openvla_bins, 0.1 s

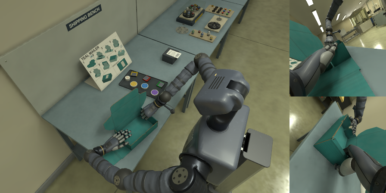R 15 140 1340, -27 37 89, -71 55 -44, 7, tips 14 39 121, 22 61 124, 4 61 124, -12 61 121, -28 62 109. L -138 318 1225, 54 28 80, -58 81 11, 30, tips 54 -104 74, 27 -144 97, 4 -153 102, -18 -145 98, -40 -122 86. Base. Camera 1152, -1 -63 -77

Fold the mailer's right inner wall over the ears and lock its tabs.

128 128 128 124 132 125 0 128 128 128 128 128 128 128 128 128 128 128 128 128 128 128 129 122 122 127 125 128 83 128 128 128 128 128 128 128 128 128 128 128 128 128 128 128 128 128 128
